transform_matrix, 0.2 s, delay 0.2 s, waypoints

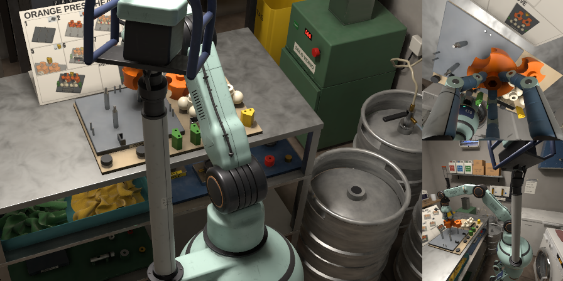R 585 49 187, 0 1 -100, -1 -100 -1, 24, tips 0 -19 147, 17 10 146, -18 11 146. Base. Camera -1016 544 1444, 66 -31 -69, -39 -92 4
matrix: 1.000 -0.006 -0.003 0.585 -0.006 -1.000 0.007 0.049 -0.003 -0.007 -1.000 0.187; gripper: 0.024; thumb: 0.000 -0.019 0.147; index: 0.017 0.010 0.146; middle: -0.018 0.011 0.146
base: 0.000 0.000 0.000

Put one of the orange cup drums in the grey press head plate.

matrix: 1.000 -0.016 -0.006 0.584 -0.016 -1.000 0.001 0.048 -0.006 -0.001 -1.000 0.158; gripper: 0.009; thumb: 0.000 -0.006 0.141; index: 0.002 0.001 0.138; middle: -0.003 0.002 0.138
